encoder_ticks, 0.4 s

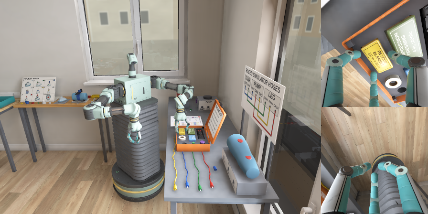R joints 82 59 -82 113 -131 113 17, 446 -305 82, 0 0 -100, -100 -1 0, 21, tips 0 -18 147, 16 9 147, -16 10 147. L joints 84 19 -86 87 -133 112 76, 532 58 66, 0 0 -100, 72 70 0, 69, tips 0 44 146, 38 -23 147, -33 -22 147. Torso joints 290. Base. Camera 1549 -1056 828, -70 63 -35, 68 73 -3
2985,2716,1112,3339,562,3334,2242,21,0,-18,147,16,9,147,-16,10,147,3003,2260,1071,3035,539,3321,2908,69,0,44,146,38,-23,147,-33,-22,147,290,0,0,2048

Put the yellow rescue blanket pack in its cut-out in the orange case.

2985,2715,1111,3338,562,3334,2242,21,0,-18,147,16,9,147,-16,10,147,3024,2261,1072,3040,551,3335,2905,68,0,44,146,36,-21,146,-35,-20,147,290,0,0,2048
